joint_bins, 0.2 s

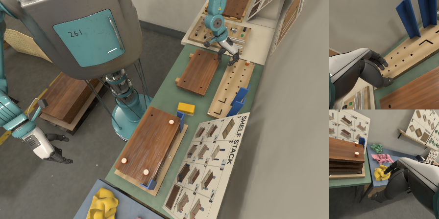R joints 11 41 -16 122 36 -72 36, 437 -231 221, 2 25 -97, 100 5 3, 50, tips 15 2 124, 15 91 126, 6 43 74. L joints 1 100 -64 112 -1 -40 135, 246 569 119, 0 0 -100, -69 -72 0, 36, tips 15 -21 124, 24 -72 125, 6 -72 125. Torso joints 442. Base. Camera 715 79 808, -44 12 -89, 38 92 -6

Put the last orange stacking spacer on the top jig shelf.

128 128 128 128 128 128 128 130 128 128 128 128 128 128 128 128 128 128 126 123 101 130 148 140 95 128 128 128 128 128 128 128 128 128 128 128 128 128
